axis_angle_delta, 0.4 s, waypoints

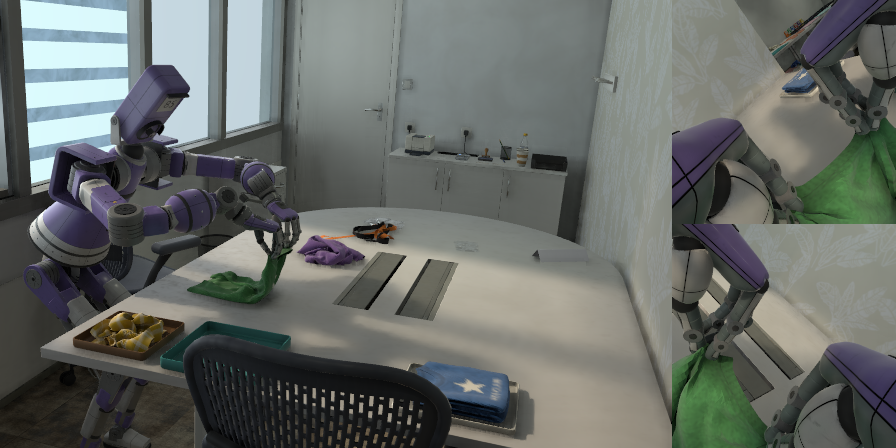R 625 -54 166, 22 11 -97, 88 41 24, 0, tips 15 41 124, 22 48 125, 4 50 126, -13 47 122. L 626 61 166, 22 -10 -97, -88 41 -24, 0, tips 14 -40 125, 23 -52 126, 5 -52 126, -12 -47 121. Base. Camera 1348 -1859 782, -27 93 -26, 95 30 6

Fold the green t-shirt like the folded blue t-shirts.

right position: -3.2 0.2 1.3; rotation: 0.38 -0.82 0.44 2.0; thumb: 0.2 2.3 -1.0; index: -0.3 -1.3 -0.6; middle: 0.0 -0.9 -0.4; ring: 0.0 0.0 0.0
left position: -3.0 0.2 1.4; rotation: -0.35 -0.83 -0.44 1.9; thumb: 0.4 -2.5 -1.1; index: -0.3 1.5 -0.7; middle: 0.0 0.8 -0.4; ring: 0.0 0.0 0.0
base: 0.0 0.0 0.0
